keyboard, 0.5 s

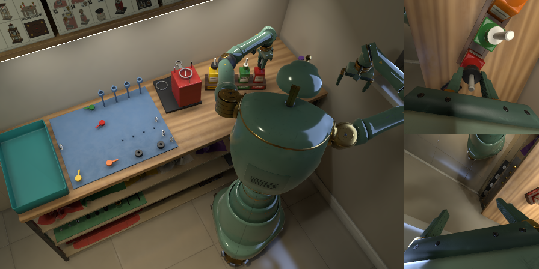R 744 1266 1128, 0 100 0, -95 0 32, 110. L 392 1477 1464, 1 100 0, -31 0 95, 38. Base. Camera 2451, 3 83 55, 100 -4 0

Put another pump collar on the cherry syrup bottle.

L> e59 x10
